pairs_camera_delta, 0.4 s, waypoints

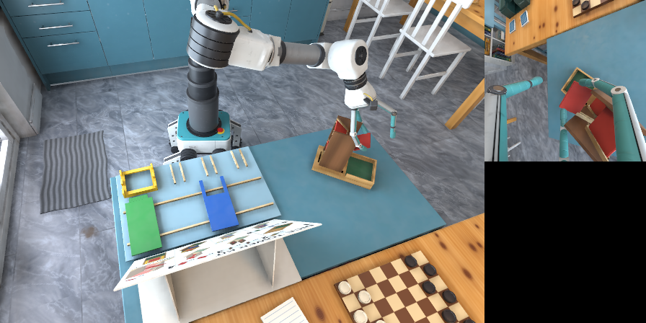R 408 -74 931, 44 70 56, -84 11 53, 84, tips 0 -61 200, 39 17 201, -38 17 201. Base. Camera 1572, 7 -62 -78

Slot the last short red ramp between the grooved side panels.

position x=-8 y=+6 z=+3 rotation rx=+2.1 ry=+2.8 rz=+2.1 grip=-15 index index_x=-19 index_y=-4 index_z=-2 middle middle_x=+20 middle_y=-3 middle_z=-2 | base forward=+0 left=+0 turn_left=+0.0
